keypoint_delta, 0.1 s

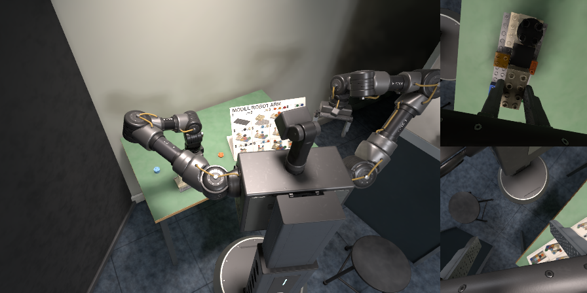R 447 853 818, -4 98 -21, -98 0 20, 110. L -111 1168 888, 0 100 0, -51 0 86, 30. Base. Camera 2022, 1 76 65, 100 -1 0

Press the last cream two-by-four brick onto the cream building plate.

R500500500 L500501502516500473485500525 B500500500
